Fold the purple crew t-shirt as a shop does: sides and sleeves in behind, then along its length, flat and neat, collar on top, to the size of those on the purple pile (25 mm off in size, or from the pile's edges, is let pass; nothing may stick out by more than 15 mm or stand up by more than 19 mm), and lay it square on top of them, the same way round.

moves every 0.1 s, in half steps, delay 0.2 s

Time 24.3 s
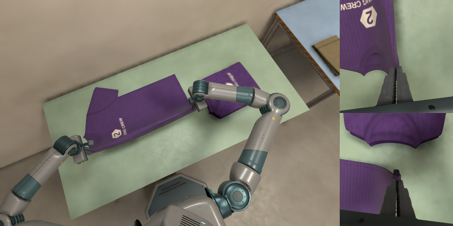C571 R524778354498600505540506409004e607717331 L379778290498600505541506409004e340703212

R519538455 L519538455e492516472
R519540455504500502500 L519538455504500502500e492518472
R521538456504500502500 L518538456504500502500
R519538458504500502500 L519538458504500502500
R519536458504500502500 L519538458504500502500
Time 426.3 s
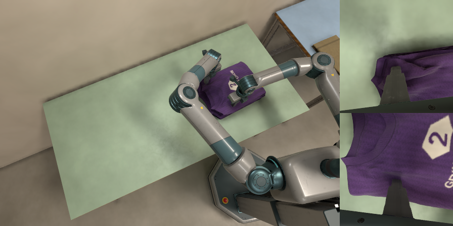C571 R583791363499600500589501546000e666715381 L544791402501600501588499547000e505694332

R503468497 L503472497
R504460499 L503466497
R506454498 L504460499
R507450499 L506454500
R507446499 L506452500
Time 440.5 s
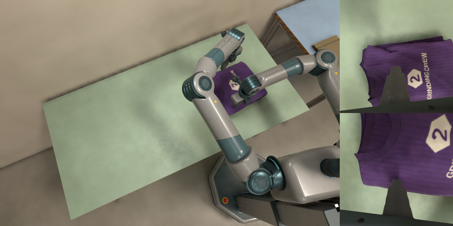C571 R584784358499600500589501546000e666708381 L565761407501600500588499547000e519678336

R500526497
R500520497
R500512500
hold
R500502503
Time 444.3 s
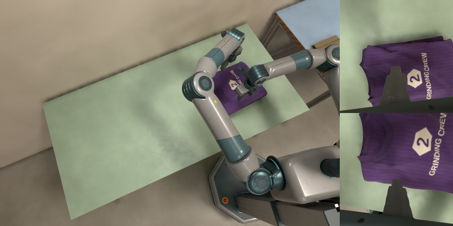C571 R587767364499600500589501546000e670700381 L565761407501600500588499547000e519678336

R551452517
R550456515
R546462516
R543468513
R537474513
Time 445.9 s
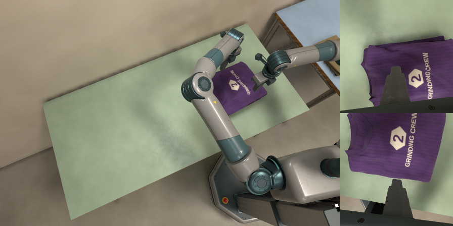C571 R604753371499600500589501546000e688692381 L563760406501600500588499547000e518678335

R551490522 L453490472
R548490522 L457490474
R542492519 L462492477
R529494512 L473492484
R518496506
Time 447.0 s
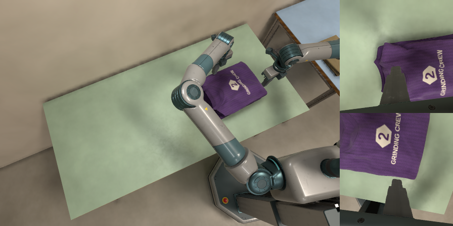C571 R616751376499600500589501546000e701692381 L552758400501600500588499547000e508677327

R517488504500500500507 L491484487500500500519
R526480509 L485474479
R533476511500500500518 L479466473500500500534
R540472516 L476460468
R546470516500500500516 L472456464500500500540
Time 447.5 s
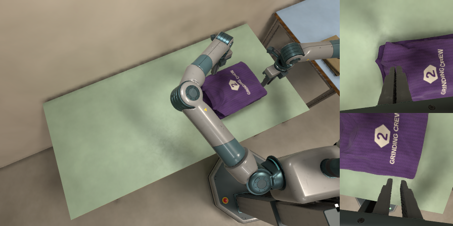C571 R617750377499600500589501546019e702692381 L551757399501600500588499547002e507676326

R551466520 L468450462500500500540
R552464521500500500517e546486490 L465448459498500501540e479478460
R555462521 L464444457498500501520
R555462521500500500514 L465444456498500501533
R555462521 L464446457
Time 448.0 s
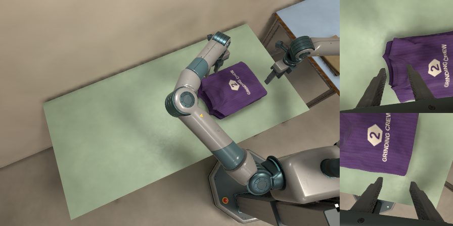C571 R626744381499600499589501546067e710690380 L544748392501600500588499547048e502673318

R552464521500500500512 L465450459500500500540
R548466519 L468454462
R544470518502500499507 L471458467500500500507
R536474514 L477462470
R530480511 L482470476
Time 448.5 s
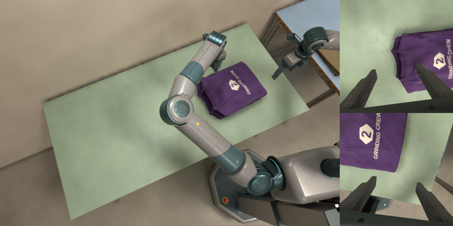C571 R636738385499600499589501546093e719688377 L537739385501600500588499547092e497670309

R521486506 L489478483
hold
hold
hold
R502498499
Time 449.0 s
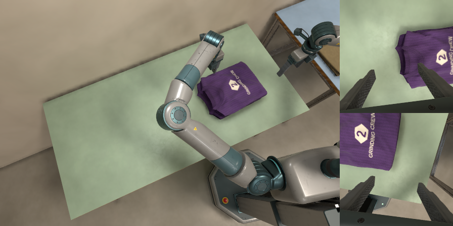C571 R641734388499600500589501546100e723687376 L534734381501600500588499547099e494669304

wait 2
L504502499
L507506505500500500493
L511514509
L514518517500500500491
L518526521
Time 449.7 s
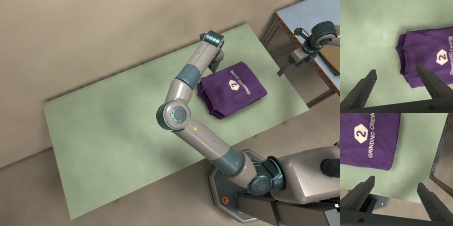C571 R641734388499600500589501546100e723687376 L534734381501600500588499547092e495669305

L521532527501500502491
L523540530
L526546533500500500489e525512545
L528552536
L530558538500500500487
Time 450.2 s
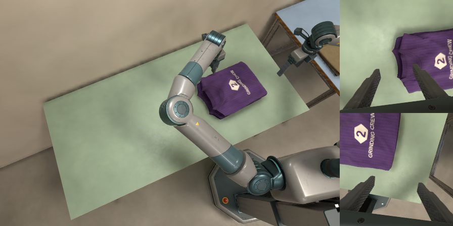C571 R641734388499600500589501546100e723687376 L537739385500600500588500547075e497670310

L530564538
L530568538501500502487
L530572535
L529574533502500499487
L524576532
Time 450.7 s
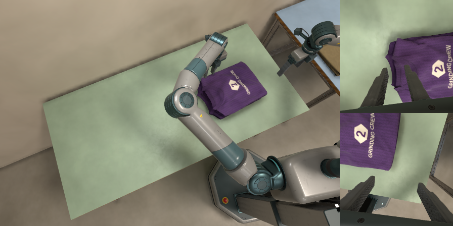C571 R641734388499600500589501546100e723687376 L543752393500600499588500547038e501674318

L522578529502500499488
L521580524
L520578520
L516576515e517536533
L513572512501500502486
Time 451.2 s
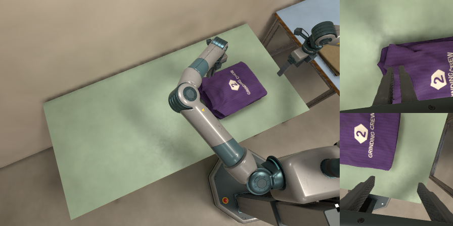C571 R641734388499600500589501546100e723687376 L547767400501600499588500547013e505681326

L511568509
L510564505
L508560503502500499500
L506554500
L504546502
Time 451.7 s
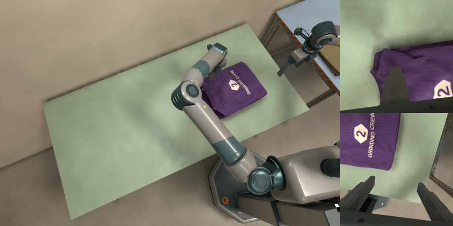C571 R641734388499600500589501546100e723687376 L549781402500600500588500547000e508687332

L503540500
L503530500
L502522499
hold
hold
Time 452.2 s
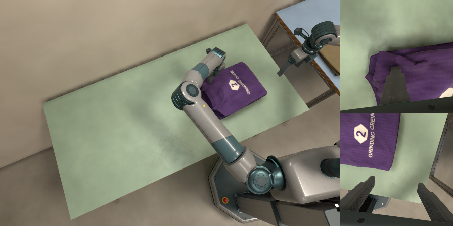C571 R641734388499600500589501546100e723687376 L550789403501600500588499547000e508693334

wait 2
L500500497
L497500497
L496500495
L495500494
L492500494
L491500492
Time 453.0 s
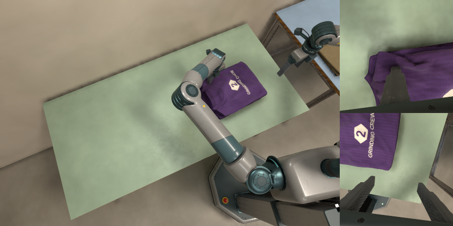C571 R641734388499600500589501546100e723687376 L550791403501600500588499547000e508694334

L491500492
L491500492
L491500492
L491500492
L491500492
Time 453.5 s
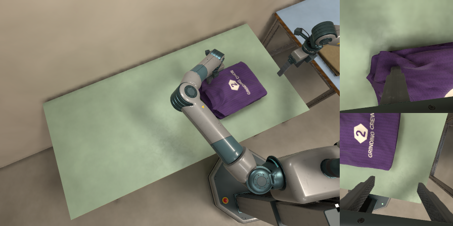C571 R641734388499600500589501546100e723687376 L548791402501600500588499547000e506694333

L492500494
L492500494
hold
L496500495
hold
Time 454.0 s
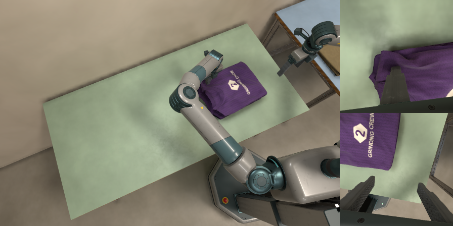C571 R641734388499600500589501546100e723687376 L547791401501600500588499547000e505694332

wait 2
L499496498
L498492501
L497484503
L498476501
L500466500
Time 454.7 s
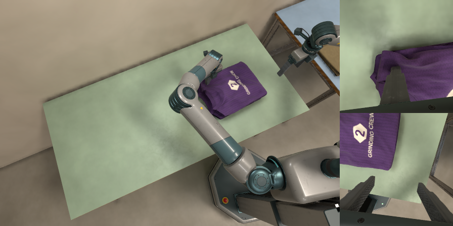C571 R641734388499600500589501546100e723687376 L546791400501600500588499547000e505694331

L502460499
L504454499
L504452499e510474499
L506448498e510474499
L506446498
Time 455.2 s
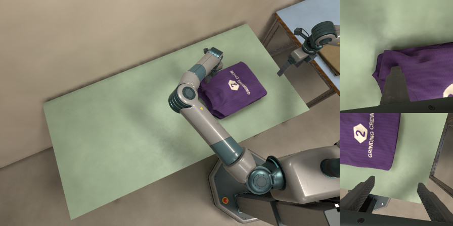C571 R641734388499600500589501546100e723687376 L546785401501600500588499547000e505691330

L509444498
L510444497
L512444495
L513444497
L515446495
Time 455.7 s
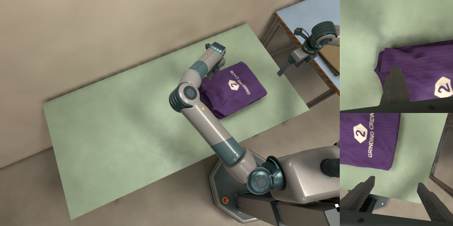C571 R641734388499600500589501546100e723687376 L547775401501600500588499547000e505685329

L513448497
L515452495
L513456494
L515460495
L512464495
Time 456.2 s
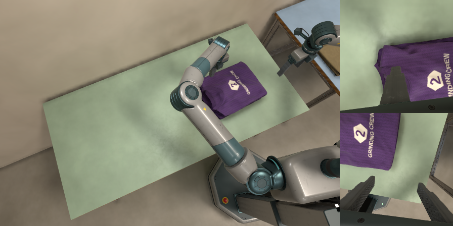C571 R641734388499600500589501546100e723687376 L549765400501600500588499547000e507681328

L510470497
L507476496
hold
hold
L503496497
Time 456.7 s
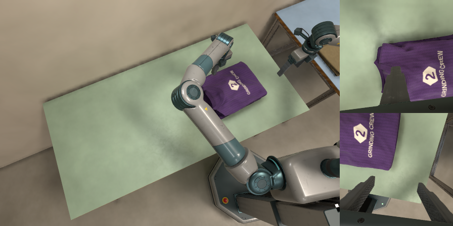C571 R641734388499600500589501546100e723687376 L551759400501600500588499547000e508678327

hold
hold
L496494495500500500520
L491488492500500500540
L485482489500500500540
L481478487500500500540
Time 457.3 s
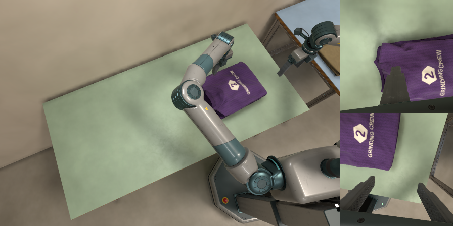C571 R641734388499600500589501546100e723687376 L552758400501600500588499547000e508677327

L480478486500500500540
L477476485500500500539e493488485
L477476485e494488487
L477476485500500500521e494488487
L481478487e492494488
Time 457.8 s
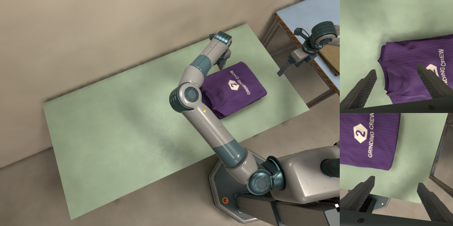C571 R641734388499600500589501546100e723687376 L548755398501600500588499547107e506676324

L484482487e494498492
L489486491e497500497
Le500500500
hold
hold
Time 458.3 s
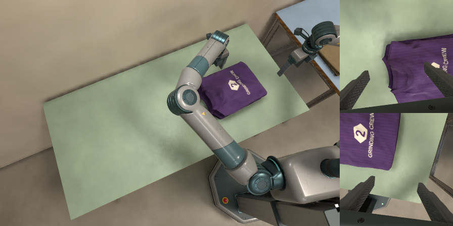C571 R641734388499600500589501546100e723687376 L544751396501600500588499547128e504674321

hold
L493492495
L487486490
L477480485
L468474480
L462470477
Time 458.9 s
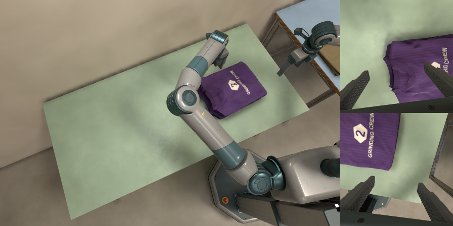C571 R641734388499600500589501546100e723687376 L543750395501600500588499547128e503674320

L458466475
L458466475
L461468476
L466472479
L472476482
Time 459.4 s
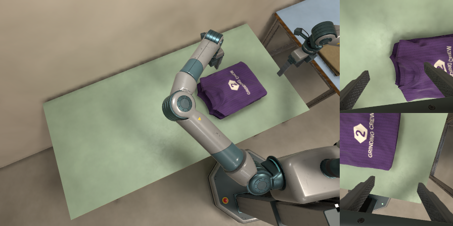C571 R641734388499600500589501546100e723687376 L536745392501600500588499547128e499673314

hold
L491490492
hold
hold
hold
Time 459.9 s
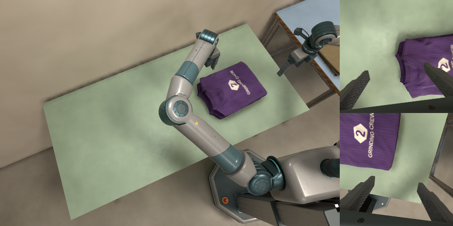C571 R641734388499600500589501546100e723687376 L531741389501600500588499547128e496672310

hold
hold
hold
hold
hold
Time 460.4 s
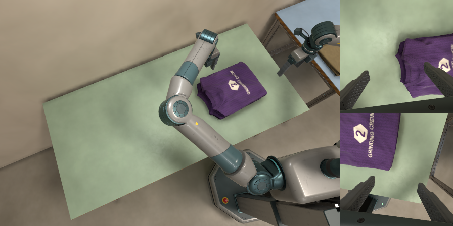C571 R641734388499600500589501546100e723687376 L531741389501600500588499547128e496672310

hold
hold
hold
hold
hold
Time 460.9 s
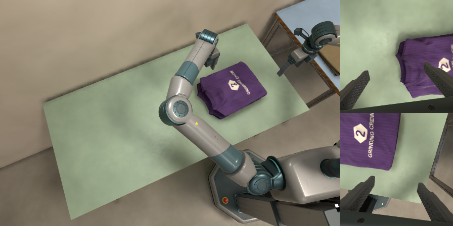C571 R641734388499600500589501546100e723687376 L531741389501600500588499547128e496672310

done
